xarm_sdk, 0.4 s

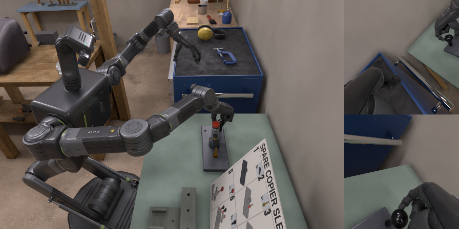R 610 198 892, 0 1 -100, 73 69 1, 21, tips 12 22 124, 17 73 125, 6 45 69, -10 42 62, -22 40 57. L 393 430 1058, 0 0 -100, -100 0 0, 96, tips 15 12 123, 21 -106 124, 4 -106 125, -13 -107 122, -28 -104 102. Base. Camera 681 -625 1617, -26 72 -64, 95 30 -6
right.set_servo_cartesian([610.0, 198.2, 891.9, 179.2, -0.4, 133.4])
right.set_gripper_position(190)
right.move_thumb(11.9, 22.5, 124.1)
right.move_index(17.2, 73.1, 125.3)
right.move_middle(6.5, 44.6, 68.9)
right.move_ring(-9.8, 41.8, 61.8)
right.move_little(-21.8, 40.5, 56.6)
left.set_servo_cartesian([392.6, 429.9, 1058.2, 179.9, -0.1, -90.0])
left.set_gripper_position(850)
left.move_thumb(15.1, 12.0, 123.1)
left.move_index(21.1, -105.7, 124.2)
left.move_middle(4.0, -106.2, 125.3)
left.move_ring(-12.6, -106.9, 121.5)
left.move_little(-28.1, -104.4, 102.2)
base.move(0.0, 0.0, 0.0)

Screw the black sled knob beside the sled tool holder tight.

right.set_servo_cartesian([610.4, 198.1, 891.0, 179.3, -0.4, 133.4])
right.set_gripper_position(0)
right.move_thumb(1.6, 39.8, 123.8)
right.move_index(29.0, 56.6, 123.5)
right.move_middle(6.5, 44.6, 68.1)
right.move_ring(-9.9, 41.8, 61.2)
right.move_little(-21.6, 40.5, 56.7)
left.set_servo_cartesian([393.0, 430.1, 1058.0, 179.9, 0.0, -90.0])
base.move(0.0, -0.1, 0.0)
